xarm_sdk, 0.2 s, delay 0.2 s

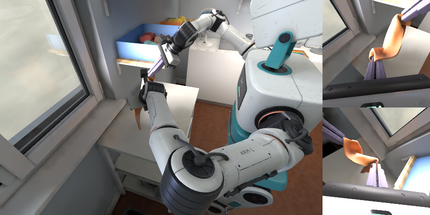R 546 -59 1153, 63 6 -77, 56 -72 40, 4. L 553 84 1070, 52 -48 -71, -68 -73 0, 3. Base. Camera 254 578 1545, 27 -70 -66, -94 -34 -2
right.set_servo_cartesian([546.2, -58.9, 1152.8, 152.4, -29.2, 52.0])
right.set_gripper_position(27)
left.set_servo_cartesian([553.0, 84.0, 1069.7, -179.9, -44.9, -42.9])
left.set_gripper_position(21)
base.move(0.0, 0.0, 0.0)

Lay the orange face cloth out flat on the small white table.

right.set_servo_cartesian([552.5, -58.7, 1138.3, 146.5, -26.1, 69.1])
right.set_gripper_position(0)
left.set_servo_cartesian([558.8, 95.3, 1091.2, -179.9, -43.0, -53.6])
left.set_gripper_position(0)
